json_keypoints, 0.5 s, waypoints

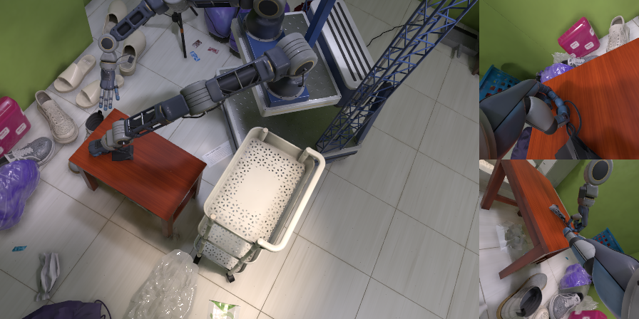R 827 -96 375, 4 13 -99, 31 94 13, 24, tips 47 87 62, 22 120 82, 4 127 88, -14 121 82. L 913 145 350, 0 -1 -100, -98 18 0, 0, tips 15 -33 91, 16 -44 91, 6 -37 54, -8 -36 48. Camera 794 878 1842, -25 -35 -90, -95 28 16
{"right": {"points": [821.8, -110.6, 493.5, 820.2, -116.2, 371.6, 834.0, -74.9, 377.5], "thumb": [46.7, 87.0, 62.1], "index": [22.2, 120.3, 81.5], "middle": [3.9, 126.9, 88.4], "ring": [-14.5, 121.2, 82.1]}, "left": {"points": [913.8, 145.5, 470.2, 903.5, 146.4, 350.2, 923.2, 142.9, 350.2], "thumb": [14.6, -33.0, 91.0], "index": [16.3, -43.9, 91.1], "middle": [5.7, -37.0, 54.3], "ring": [-8.3, -35.5, 48.1]}}

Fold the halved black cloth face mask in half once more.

{"right": {"points": [821.8, -110.7, 493.5, 820.2, -116.3, 371.6, 834.1, -74.8, 377.5], "thumb": [46.7, 87.0, 62.0], "index": [22.2, 120.2, 81.6], "middle": [3.9, 128.7, 85.5], "ring": [-14.4, 121.3, 82.0]}, "left": {"points": [913.8, 145.5, 470.3, 899.6, 147.1, 350.3, 927.1, 142.2, 350.2], "thumb": [14.4, -25.4, 90.6], "index": [14.9, -53.8, 91.9], "middle": [5.2, -36.4, 62.0], "ring": [-8.3, -33.5, 55.4]}}
